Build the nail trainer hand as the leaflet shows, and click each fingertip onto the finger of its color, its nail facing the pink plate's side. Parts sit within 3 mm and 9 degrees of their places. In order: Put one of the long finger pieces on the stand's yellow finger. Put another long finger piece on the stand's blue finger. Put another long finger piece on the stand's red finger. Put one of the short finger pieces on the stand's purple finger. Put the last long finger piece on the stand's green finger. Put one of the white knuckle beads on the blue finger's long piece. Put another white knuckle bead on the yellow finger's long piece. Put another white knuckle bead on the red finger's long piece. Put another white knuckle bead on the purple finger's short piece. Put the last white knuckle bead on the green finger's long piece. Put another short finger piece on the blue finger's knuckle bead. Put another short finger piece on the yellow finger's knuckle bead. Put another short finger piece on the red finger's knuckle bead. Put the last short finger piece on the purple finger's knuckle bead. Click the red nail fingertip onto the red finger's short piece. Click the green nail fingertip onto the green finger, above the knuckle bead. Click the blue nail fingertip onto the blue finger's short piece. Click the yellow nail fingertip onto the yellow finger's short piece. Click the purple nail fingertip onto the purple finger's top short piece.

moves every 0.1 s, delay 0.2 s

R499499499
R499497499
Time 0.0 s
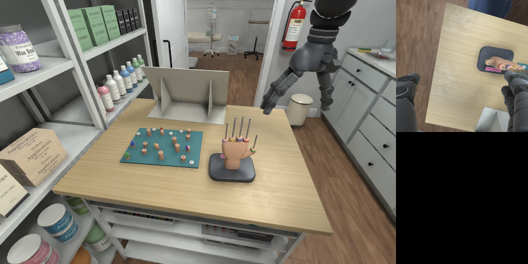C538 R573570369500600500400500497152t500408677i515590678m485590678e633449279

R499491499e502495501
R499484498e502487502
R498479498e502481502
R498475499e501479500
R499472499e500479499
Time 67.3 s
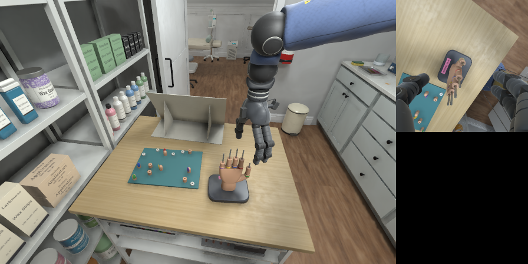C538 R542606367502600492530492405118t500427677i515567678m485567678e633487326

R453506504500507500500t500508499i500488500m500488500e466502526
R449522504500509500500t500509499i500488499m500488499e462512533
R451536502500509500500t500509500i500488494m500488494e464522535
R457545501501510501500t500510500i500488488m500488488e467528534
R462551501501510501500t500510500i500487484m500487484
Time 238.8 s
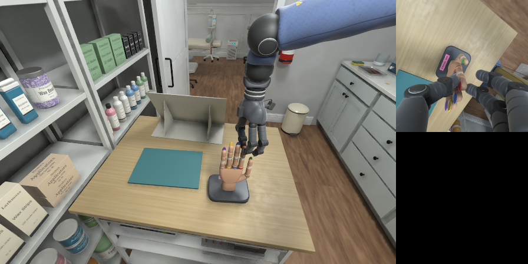C538 R541609367500599487531487406020t500484677i515535678m485517679e630484326

R499500499500505500500
R499502499
R498502499
hold
hold
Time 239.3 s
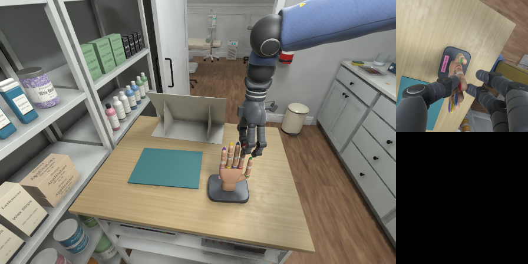C538 R541610367498599487520487403019t500484676i515535678m485516679e632486326

R499499499
R499498499
R499498499
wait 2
Rt500500501m500499500
R499496499t500501500m500499500
R498487499t500499500i500502500m500501500e500492495
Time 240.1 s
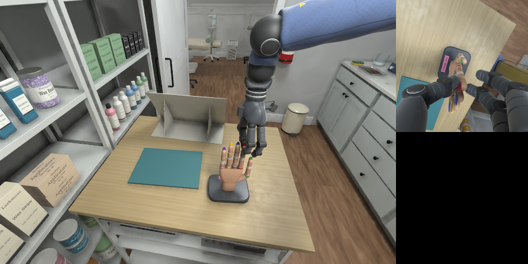C538 R541610367498599486520487403019t500484676i515535678m485517679e632486326

R497475498501501499500t500498499i500503500m500502499
R490460497502501499500t500496499i500505500m500504499
R481451496503500499500t500488500i500508500m500512500e488474487
R472450495504499498500t500483501i500511500m500517500
R465457495504500497500t500486501i500507500
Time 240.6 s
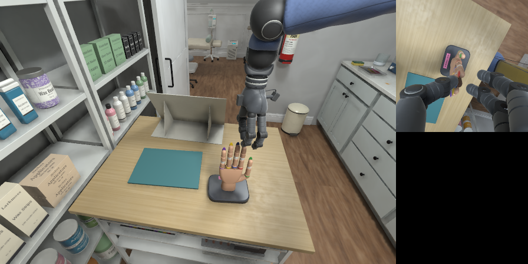C538 R538597366498599489519489402027t500480676i515539678m485520679e630480322

R468471496503500498500t500491500i500501499
R476485496i500496500
R489494497i500494500m500500499
R497498498i500493500
Ri500493500
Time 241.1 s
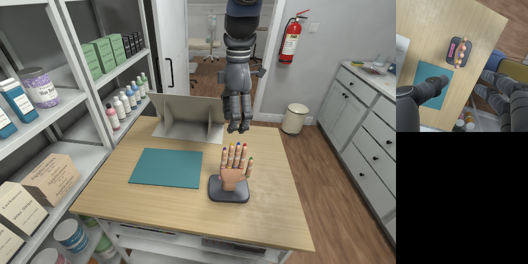C538 R524580365502600494519494402054t500463676i515544678m485536679e619467320

hold
hold
hold
Ri500499500
hold
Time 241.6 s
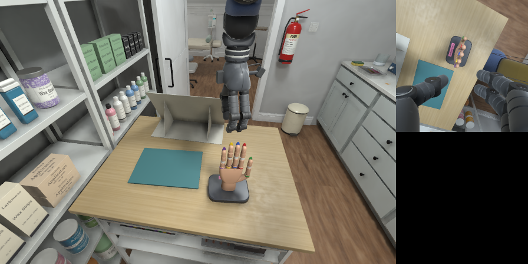C538 R524580365501600494519494402050t500463676i515536678m485535678e618467320

R499499499
hold
hold
hold
hold
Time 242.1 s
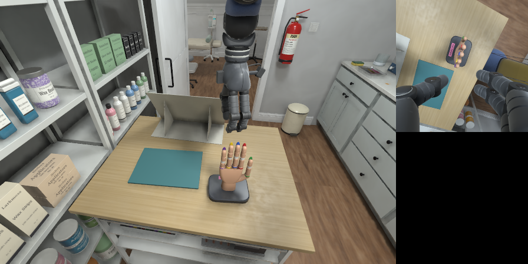C538 R524580365501600494519494402050t500463676i515536678m485535678e618467320

hold
hold
hold
hold
hold
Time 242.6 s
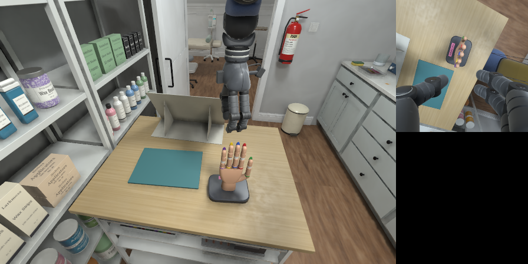C538 R524580365501600494519494402050t500463676i515536678m485535678e618467320

done
